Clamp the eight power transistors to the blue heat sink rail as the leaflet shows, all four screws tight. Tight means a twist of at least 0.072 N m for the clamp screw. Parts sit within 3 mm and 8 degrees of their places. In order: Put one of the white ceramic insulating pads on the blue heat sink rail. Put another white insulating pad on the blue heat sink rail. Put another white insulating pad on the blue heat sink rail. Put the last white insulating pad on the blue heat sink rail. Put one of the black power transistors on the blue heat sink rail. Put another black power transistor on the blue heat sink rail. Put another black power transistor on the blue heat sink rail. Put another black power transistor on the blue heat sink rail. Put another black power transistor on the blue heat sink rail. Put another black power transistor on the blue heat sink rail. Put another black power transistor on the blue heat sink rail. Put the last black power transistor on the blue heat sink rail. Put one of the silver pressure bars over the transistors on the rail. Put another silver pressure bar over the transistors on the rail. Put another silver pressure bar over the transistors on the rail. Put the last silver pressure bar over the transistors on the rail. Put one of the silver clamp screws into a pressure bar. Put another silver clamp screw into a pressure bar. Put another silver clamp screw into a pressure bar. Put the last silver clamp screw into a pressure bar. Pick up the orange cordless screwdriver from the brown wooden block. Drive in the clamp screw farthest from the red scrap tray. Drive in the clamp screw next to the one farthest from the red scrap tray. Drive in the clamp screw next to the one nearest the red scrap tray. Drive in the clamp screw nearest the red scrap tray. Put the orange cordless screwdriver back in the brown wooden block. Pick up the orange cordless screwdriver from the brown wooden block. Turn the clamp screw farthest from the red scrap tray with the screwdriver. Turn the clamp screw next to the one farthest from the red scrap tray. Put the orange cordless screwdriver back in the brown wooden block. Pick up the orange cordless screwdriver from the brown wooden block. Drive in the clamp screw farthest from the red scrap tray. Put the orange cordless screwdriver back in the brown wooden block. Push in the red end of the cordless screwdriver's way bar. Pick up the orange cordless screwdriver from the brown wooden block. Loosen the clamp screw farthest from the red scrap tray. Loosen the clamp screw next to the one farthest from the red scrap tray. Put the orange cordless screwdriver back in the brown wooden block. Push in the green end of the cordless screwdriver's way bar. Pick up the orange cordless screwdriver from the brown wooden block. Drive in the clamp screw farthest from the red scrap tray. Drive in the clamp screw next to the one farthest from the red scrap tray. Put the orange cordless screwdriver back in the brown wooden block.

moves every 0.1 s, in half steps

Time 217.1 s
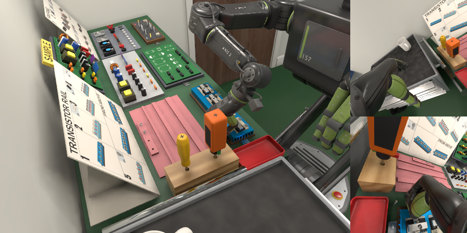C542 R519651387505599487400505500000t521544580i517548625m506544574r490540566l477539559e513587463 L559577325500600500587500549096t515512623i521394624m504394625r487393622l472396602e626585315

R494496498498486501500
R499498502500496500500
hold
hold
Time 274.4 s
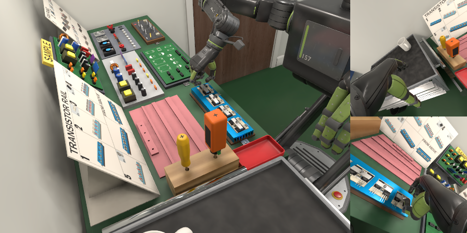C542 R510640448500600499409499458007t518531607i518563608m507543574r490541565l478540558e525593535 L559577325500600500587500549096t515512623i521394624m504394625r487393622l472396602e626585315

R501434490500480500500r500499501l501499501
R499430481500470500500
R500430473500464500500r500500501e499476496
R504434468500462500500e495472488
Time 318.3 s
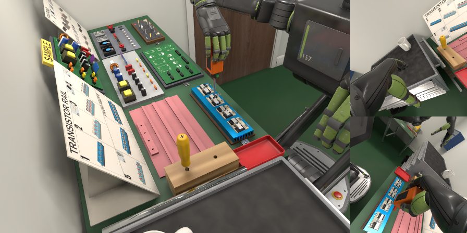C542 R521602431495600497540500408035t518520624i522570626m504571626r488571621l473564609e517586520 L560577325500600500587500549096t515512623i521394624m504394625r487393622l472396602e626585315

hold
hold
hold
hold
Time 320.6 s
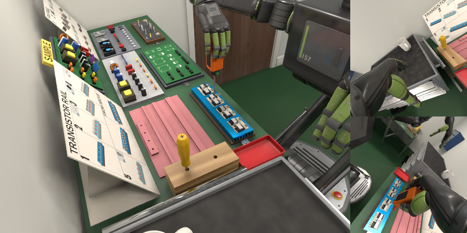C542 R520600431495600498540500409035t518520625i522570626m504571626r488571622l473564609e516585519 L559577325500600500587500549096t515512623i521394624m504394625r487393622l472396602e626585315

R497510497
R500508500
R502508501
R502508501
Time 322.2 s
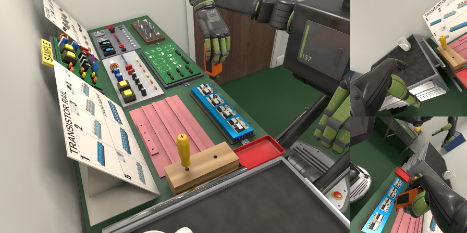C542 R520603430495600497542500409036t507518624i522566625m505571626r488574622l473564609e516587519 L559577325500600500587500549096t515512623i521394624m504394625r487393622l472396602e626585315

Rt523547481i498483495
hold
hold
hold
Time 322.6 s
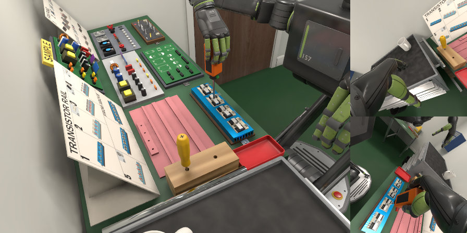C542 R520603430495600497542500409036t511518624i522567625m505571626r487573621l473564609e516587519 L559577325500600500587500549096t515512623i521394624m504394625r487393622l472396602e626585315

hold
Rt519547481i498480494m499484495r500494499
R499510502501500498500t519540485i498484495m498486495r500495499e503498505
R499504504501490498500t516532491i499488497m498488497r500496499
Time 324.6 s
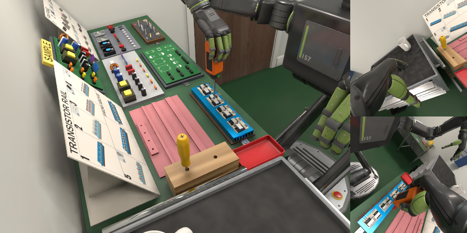C542 R520601430496600496565500424035t520520625i520571626m503570626r487569622l473564609e514587514 L559577325500600500587500549096t515512623i521394624m504394625r487393622l472396602e626585315

R491466529500514500500
R482474547500524500500
R478486565500530500500e530500566
R476500564498530501500
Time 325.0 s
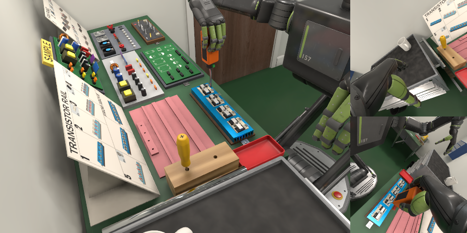C542 R516597440495600497552500414035t520520625i521571626m503570626r488569622l473564609e518586523 L559577325500600500587500549096t515512623i521394624m504394625r487393622l472396602e626585315

R480512552498524501500t498543483r500494498
R486514531500516500500
R494506513
hold
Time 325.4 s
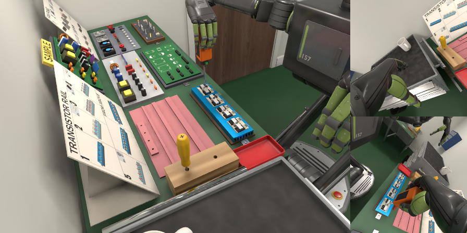C542 R513600448495600497541499409035t519520625i521570626m503570626r487569622l473564609e523589531 L559576325500600500587500549096t515512623i521394624m504394625r487393622l472396602e626585315

hold
hold
hold
R500500500
R496504499
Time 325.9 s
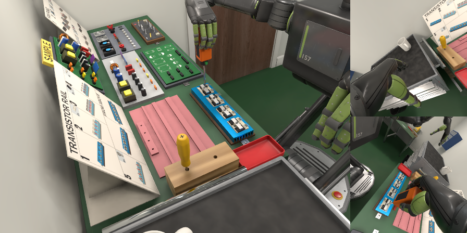C542 R513600448495600497541499409035t519520625i521570626m503570626r487569622l473564609e523589531 L559577325500600500587500549096t515512623i521394624m504394625r487393622l472396602e626585315

R496508499t497543483
R500508500499502502500
R502506501
R504506501
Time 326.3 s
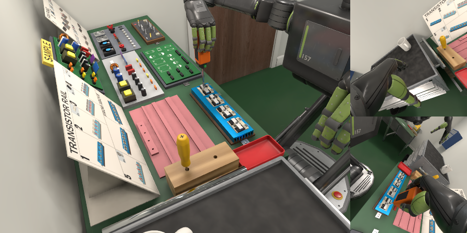C542 R512602447494600497540499408035t518520625i521570626m503570626r487570622l473564609e523590531 L559577325500600500587500549096t515512623i521394624m504394625r487393622l472396602e626585315

R502510501
R501514498
R498516499
hold
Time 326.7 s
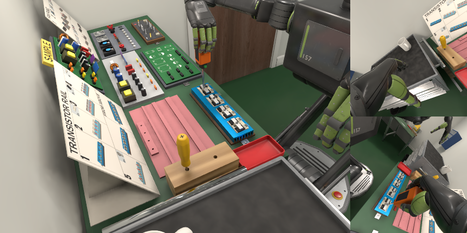C542 R512603447494600496540499408035t517520625i521570626m503571626r487571622l473564609e523590532 L560576325500600500587500549096t515512623i521394624m504394625r487393622l472396602e626585315

hold
hold
hold
R499514502
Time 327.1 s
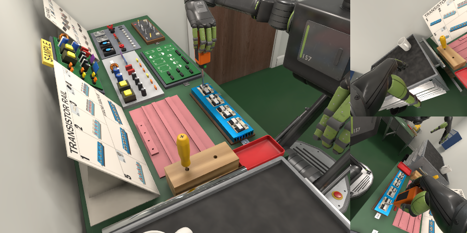C542 R512603447494600496540499408035t517520625i521570626m503571626r487571622l473564609e523590532 L560576325500600500587500549096t515512623i521394624m504394625r487393622l472396602e626585315

hold
hold
hold
hold
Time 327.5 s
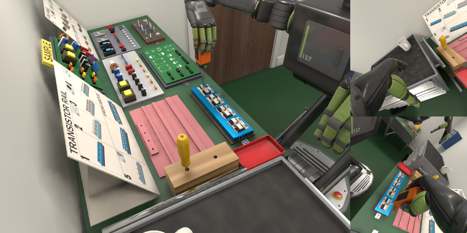C542 R512603447494600496540499408035t517520625i521570626m503571626r487571622l473564609e523590532 L560576325500600500587500549096t515512623i521394624m504394625r487393622l472396602e626585315

R499506502
R499498502
R500492500
R502486501
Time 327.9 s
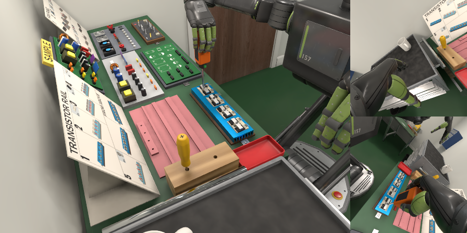C542 R512602447494600497540500408036t517520625i521570626m503571626r487571622l473564609e523590531 L559577325500600500587500549096t515512623i521394624m504394625r487393622l472396602e625585315

R504482501
R504482501
hold
hold
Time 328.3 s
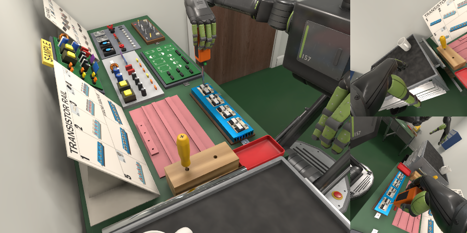C542 R512600447494600497540499408036t517520625i521570626m503571626r487571622l473564609e522589530 L559576325500600500587500549096t515512623i521394624m504394625r487393622l472396602e626585315

R502496501
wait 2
R504500499
R506504500
R506506502
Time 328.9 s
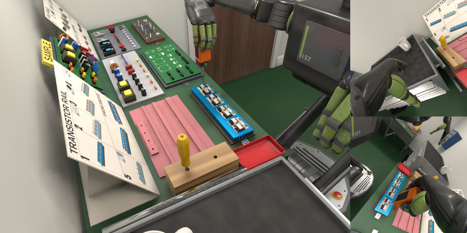C542 R513601447494600497540499408036t517520625i521570626m503571626r487571622l473564609e522589531 L559577325500600500587500549096t515512623i521394624m504394625r487393622l472396602e626585315

R506506502
R504506501
R502506501
R500510500
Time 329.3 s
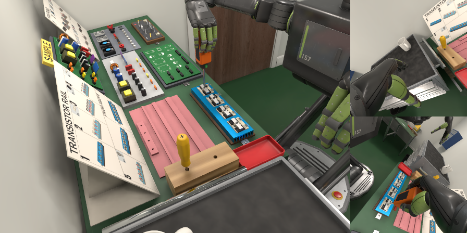C542 R513603447494600497540499408036t517520625i521570626m503571626r487571622l473564609e523590532 L559577325500600500587500549096t515512623i521394624m504394625r487393622l472396602e626585315

R500510500t501543482i500476492r501494498
R500510500
hold
hold
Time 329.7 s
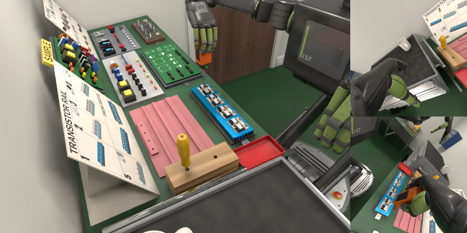C542 R513603447494600497540499408036t517520624i522570626m504571626r487571621l473564609e523590532 L560576325500600500587500549096t515512623i521394624m504394625r487393622l472396602e626585315

hold
R501508502
Rt504544483i498478493m501484495r501494499
hold
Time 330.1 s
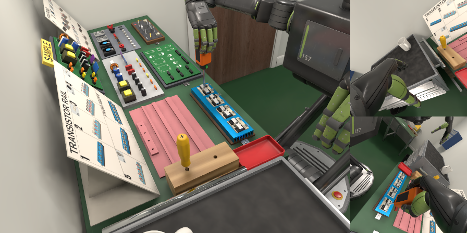C542 R513603447494600496540499408036t513519624i522569625m504571626r487573622l473564609e523591532 L559577325500600500587500549096t515512623i521394624m504394625r487393622l472396602e626585315

Rt507544483i498479493
Rt510544483r500492498
Rt514545483i498482494m499484494
Rt518546483i498484495
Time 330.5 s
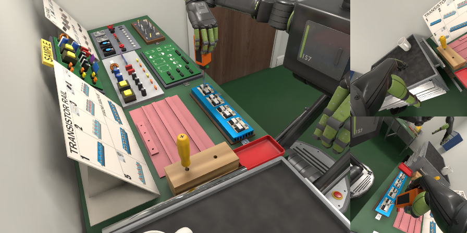C542 R513603447494600496542499409035t504518623i522565625m506572626r488575622l473564609e523591532 L560576325500600500587500549096t515512623i521394624m504394625r487393622l472396602e626585315

Rt521546482r500491498
Rt522546482
hold
Rt522547481r500492498
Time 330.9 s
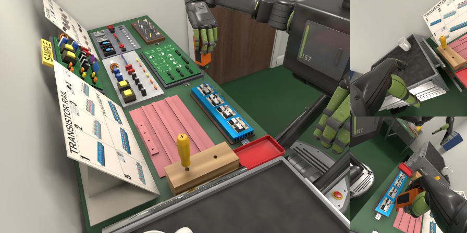C542 R513603447494600496542499409036t507518624i521566625m505572626r487574622l473564609e523591532 L559577325500600500587500549096t515512623i521394624m504394625r487393622l472396602e626585315

hold
Rt523547481
R501506502501502498500t522543483i499484495m499485495r500495499
R501500504501488498500t521536489i499488497m499487496r500496499
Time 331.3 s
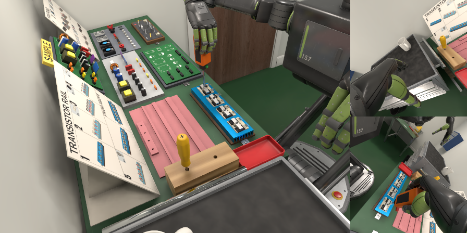C542 R513603447494600496543499410036t510518624i521567625m504572626r487574621l473564609e523591531 L559577325500600500587500549096t515512623i521394624m504394625r487393622l472396602e625585315

R501494504501476498500t516528493i499492498m499489497
R503494505500472500500t512522495i499493498m499491497e491492483
R505496506500470500500t508518497i499493499m500491498
R505496506500470500500t505515498m500492498r501498500
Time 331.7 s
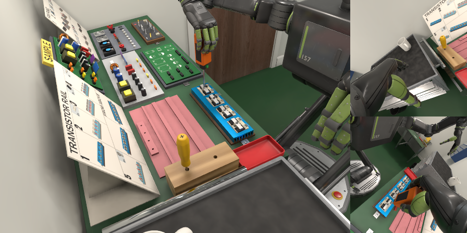C542 R513603448496600495564499423037t519519625i521571626m503571626r486571621l473564609e520590527 L559577325500600500587500549096t515512623i521394624m504394625r487393622l472396602e625585315

R503498503500472500500t503513498i500492498m501493498r501500500
R502498501500484500500t500512498i500493498m501494498
R502498501500496500500t498511498
R502498501t497510498m500495499
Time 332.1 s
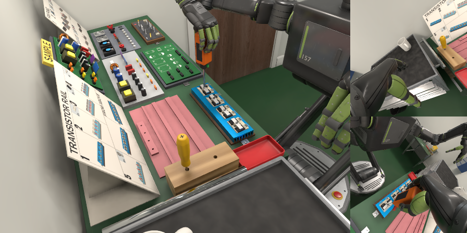C542 R513603448497600495572499430037t521519625i521571626m504570626r487571621l473564609e519590525 L559577325500600500587500549096t515512623i521394624m504394625r487393622l472396602e625585315

hold
Rt498515497i500492498
Rt500529493i500486497m500491497r500498500
R502496501t502542485i499478494m501487496r501497500
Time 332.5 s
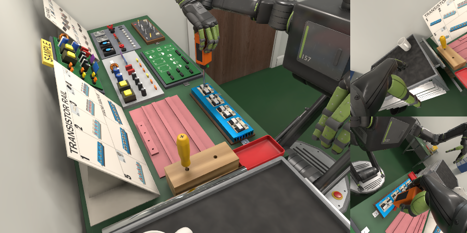C542 R513603448497600495572499430036t519519625i521571626m503570626r487571621l473564609e519590525 L559577325500600500587500549096t515512623i521394624m504394625r487393622l472396602e625585315

R502492501t502544483i499476493m501486495r501496500
R502488501i500475492m501485495r500495499
R502480501i500474491m501484494r500495499
R503472497
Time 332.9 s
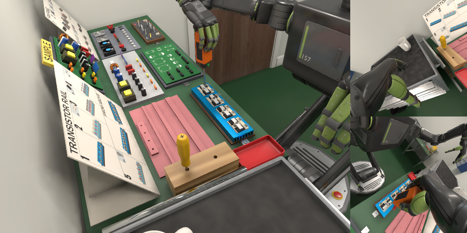C542 R513601448497600495572499430035t520521625i521571626m503571626r487570621l473564609e519590524 L559577325500600500587500549096t515512623i521394624m504394625r487393622l472396602e625585315

R503462482t500542482
R505456462
R506458433499506502500
R506466412499512502500t498542482m501485494r500495499e480468433
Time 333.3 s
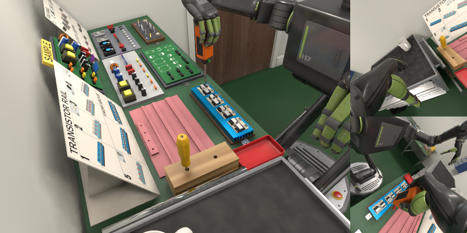C542 R513593439496600495570499429035t521521624i520571626m503570626r487570621l473564609e515585515 L559576325500600500587500549096t515512623i521394624m504394625r487393622l472396602e625585315

R506474404500514500500e484466428
R505480401500514500500e487472425
R507484402498514501500e491476426
R511486403498516501500e496476430
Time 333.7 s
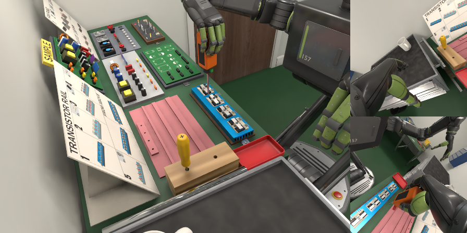C542 R514589417496600495563499422035t520521624i520571626m503570626r487570621l473564609e512579499 L559577325500600500587500549096t515512623i521394624m504394625r487393622l472396602e626585315

R508492404498516501500e499478429
R505498401498516501500t498542483r501495499e502482423
R505498401498516501500e507484423
R505498401498516501500e512484420
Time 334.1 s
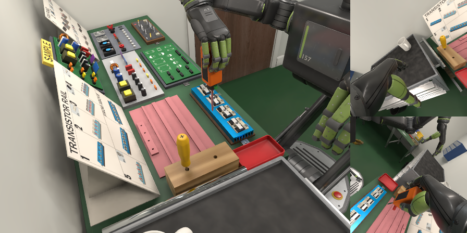C542 R515589395495600495553498415035t519521624i520571626m503570626r487570622l473564609e513574482 L559577325500600500587500549096t515512623i521394624m504394625r487393622l472396602e626585315

R503498401498514501500e517484417
R501502400498514501500t497542483e522488413
R500506402498514501500e527492412
R498510410499512502500e532498416
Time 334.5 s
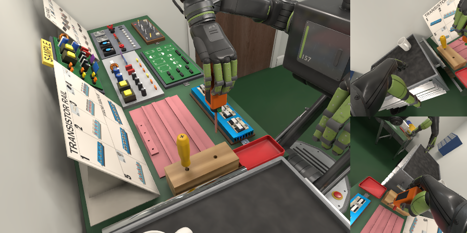C542 R515590373495600495543498410035t518521624i520571626m503571626r487570622l473564609e517572463 L559577324500600500587500549096t515512623i521394624m504394625r487393622l472396602e626585315

R494514429e529506431
R493516454e521508450
R496510480498500501500
hold
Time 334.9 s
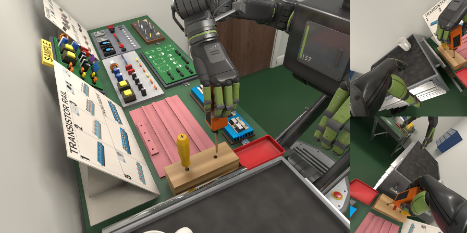C542 R514594361494600496541498409035t518521624i520571626m503571626r487570622l473564609e522572452 L559577324500600500587500549096t515512623i521394624m504394625r487393622l472396602e626585315

hold
hold
hold
hold
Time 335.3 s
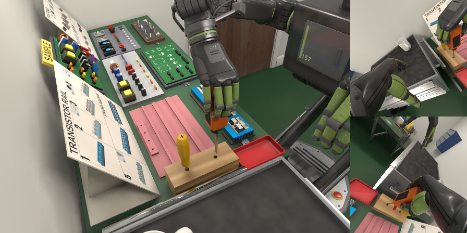C542 R514594361494600495541498409035t518521624i520571626m503571626r487570622l473564609e521573452 L559577325500600500587500549096t515512623i521394624m504394625r487393622l472396602e626585315

R499494504
hold
hold
hold
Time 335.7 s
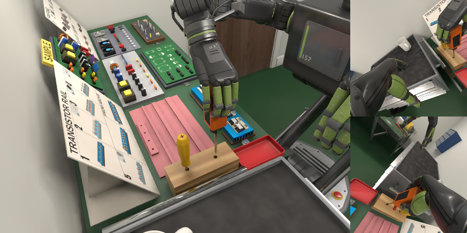C542 R513594361494600495541498409035t518521624i520571626m503571626r487570622l473564609e521572452 L559577325500600500587500549096t515512623i521394624m504394625r487393622l472396602e626585315

R500498500t497542483i500475492r501493498
R497500497
R498504499
R499506502
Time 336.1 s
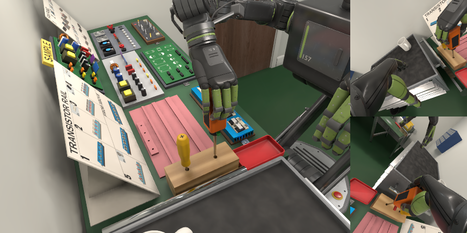C542 R513595360494600495541498409035t517520624i520571626m503571626r487571622l473564609e522573451 L559577324500600500587500549096t515512623i521394624m504394625r487393622l472396602e626585315

R499508504
R501512504
R505532504499500502500
R508552502499500504500
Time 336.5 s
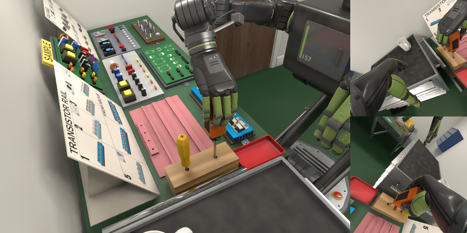C542 R513600360493600494541497409035t516520624i520570626m503571626r487571622l473564609e520576452 L559577325500600500587500549096t515512623i521394624m504394625r487393622l472396602e626585315

R503552503
R497564503t504543483r501494499e488526511
R489576501t508544483r501494499
R490550497
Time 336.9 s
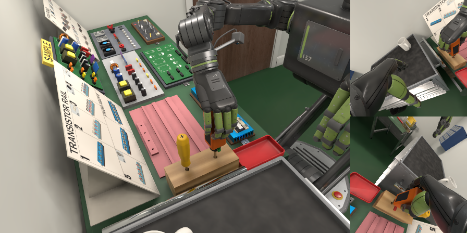C542 R513611360492600495541498409036t516519624i521569625m503570626r488571622l473564609e518580455 L559577324500600500587499549096t515512623i521394624m504394625r487393622l472396602e626585315

R499510504t502544483i500476492
hold
Rt499544483
hold
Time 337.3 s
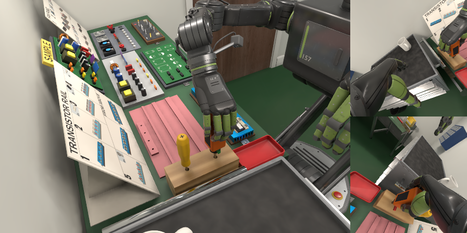C542 R513612360492600495541498409036t516519624i522569626m504570626r488571622l473564609e517582456 L559577325500600500587500549096t515512623i521394624m504394625r487393622l472396602e626585315

R499496502t499534490i498482495m501489497r500496499
Rt500512498i499494499m500496499r500498500
R501494502t501499500i500501500m500501500r500501500l500501500
R501490502t501497500i501503500m500503500r500503500l500504500
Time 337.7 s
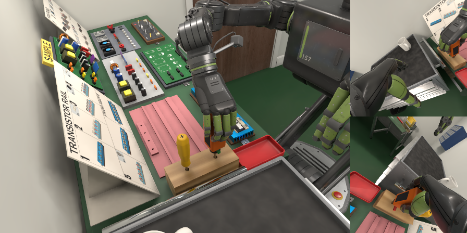C542 R513612360492600495541498409040t516516624i521571626m504572626r487572622l472565609e517582455 L559577325500600500587500549096t515512623i521394624m504394625r487393622l472396602e626585315

R501482502t500496500i501505500m500505500r500505500l500506500
R503464503t500487499i500516499m500515499r500514500l500521500
R505446504t499482499i500523499m500519499r500521500l498525498
R507428512500502500500t499487500i499517500m500517499l500519498
